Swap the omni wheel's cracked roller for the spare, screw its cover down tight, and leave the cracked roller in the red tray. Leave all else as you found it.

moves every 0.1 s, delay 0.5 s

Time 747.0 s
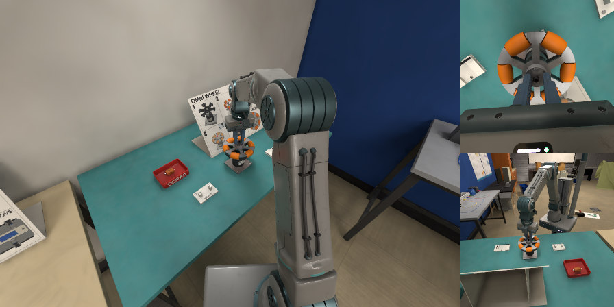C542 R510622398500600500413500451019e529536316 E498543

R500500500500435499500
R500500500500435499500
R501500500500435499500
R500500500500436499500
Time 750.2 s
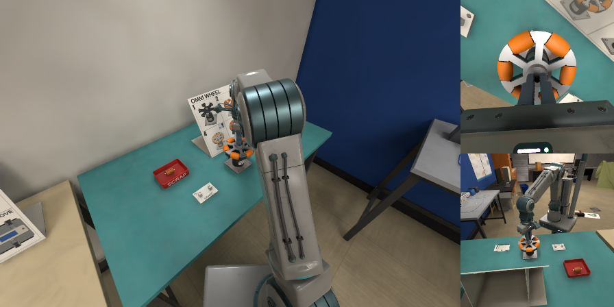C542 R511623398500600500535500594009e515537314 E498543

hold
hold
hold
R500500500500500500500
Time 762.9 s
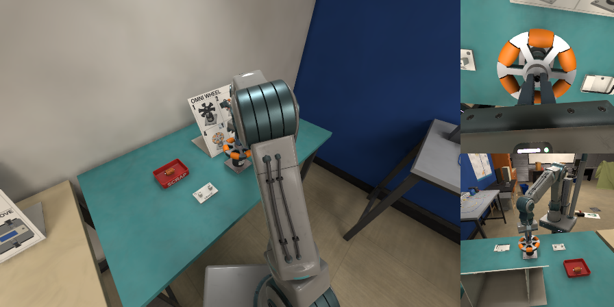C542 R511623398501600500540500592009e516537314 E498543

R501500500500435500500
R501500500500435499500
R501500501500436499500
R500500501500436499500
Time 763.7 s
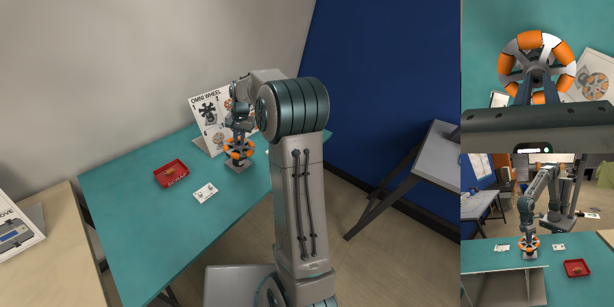C542 R510623398500600500401500517018e526536316 E498543

R500500500500435499500
R501500501500436499500
R500500500500436499500
R500500500500436499500
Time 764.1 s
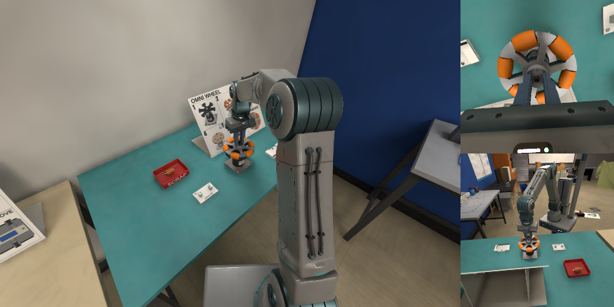C542 R510623398500600500426500433018e531536317 E498543

R500500500500435499500
R501500500500435499500
R500499500499435500500
R500500500499444500482
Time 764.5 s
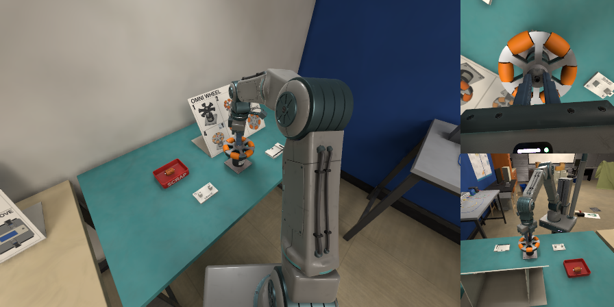C542 R510623398500600500506500400018e536537318 E498543

R500500500500486500500
R500500500501532500500
R499500500501559500500
R499500500500564501500
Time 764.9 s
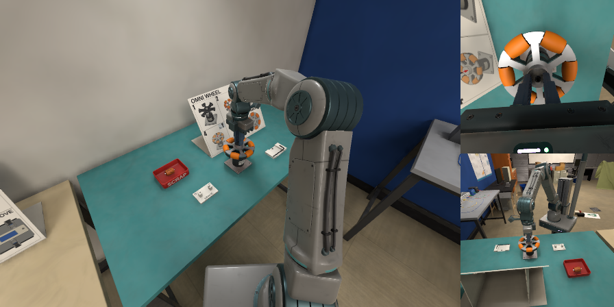C542 R510623398500600500582500443018e542538320 E498543

R499500500500564501500
R499500500500565501500
R499500500500565501500
R499500500500565501500
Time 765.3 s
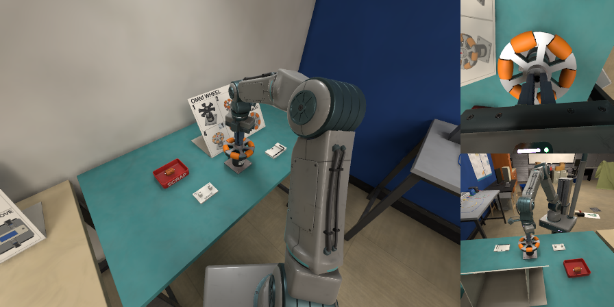C542 R510623398500600500570500428008e540538319 E498543

R499500500500564501500
R499500500500564501500
R499500500500565501500
R499500500500565501500
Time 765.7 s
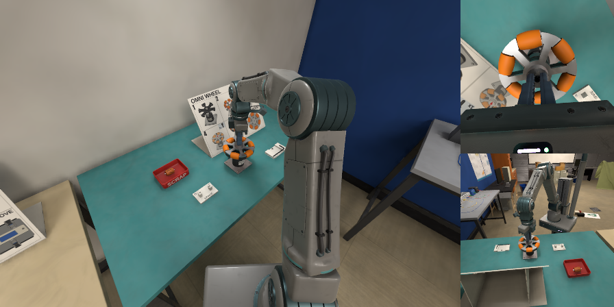C542 R510623398500600500487500401008e535537318 E498543

R499500500500565501500
R499500500500564501500
R499500500500564501500
R499500500500565501500
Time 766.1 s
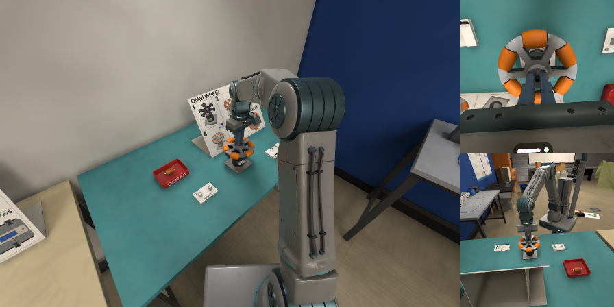C542 R510623398500600500414500448008e530536317 E498543

R499500500500565501500
R499500500500564501500
R499500500500564501500
R499500500500565501500
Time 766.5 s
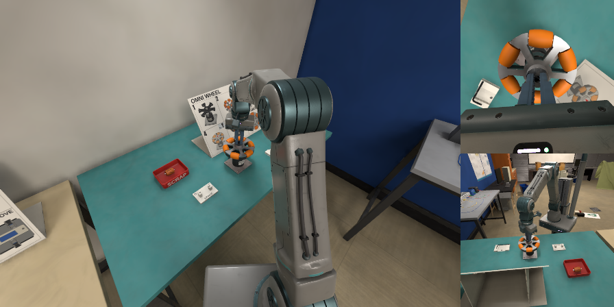C542 R511623398500600500406500535008e525536316 E498543

R499501500500565500500
R499501500500565500500
R498501500500564501500
R498501500500560501500
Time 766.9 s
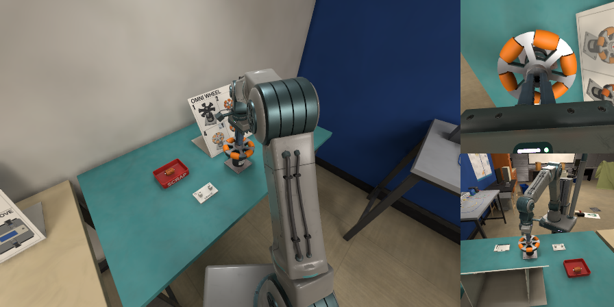C542 R511623398500600500469500595008e520536315 E498543

R498501500500540501500
R499501500500517500500
R500500500500492500500
hold
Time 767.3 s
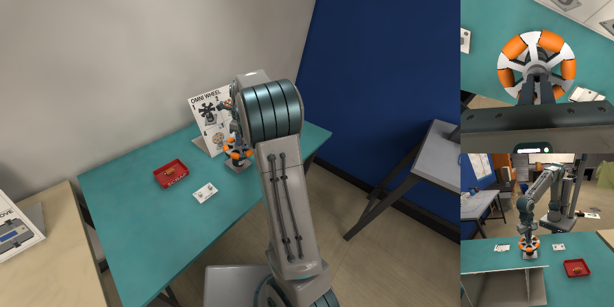C542 R511623398500600500555500583008e515537314 E498543

hold
hold
hold
R500500500500510500500
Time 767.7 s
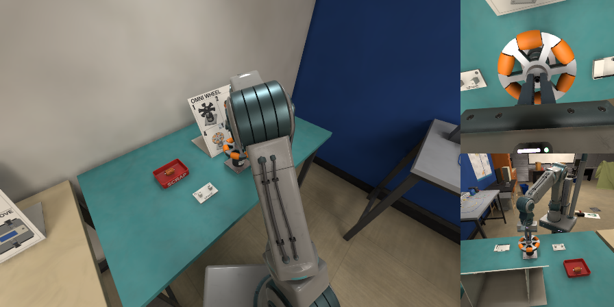C542 R511623398500600500578500562009e513538314 E498543

R500500500500518500500
R500500499500516500500
R500500499500507500521
hold
hold
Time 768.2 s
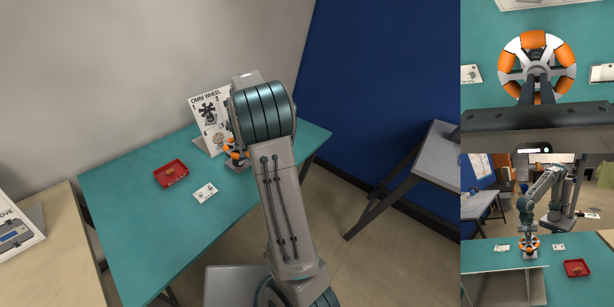C543 R511623398500600500575500566008e513538314 E498543

hold
hold
hold
hold
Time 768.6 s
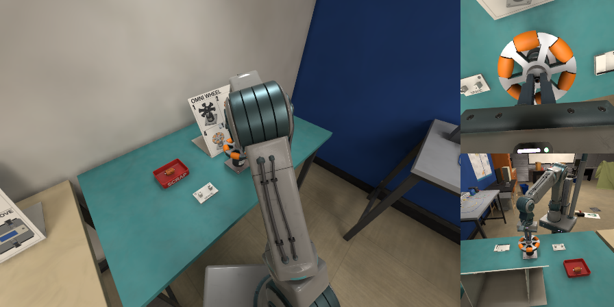C543 R511623398500600500585500552009e512538314 E498543

hold
R500494502506490502500
R501488505513480504500
R507487508517475505503
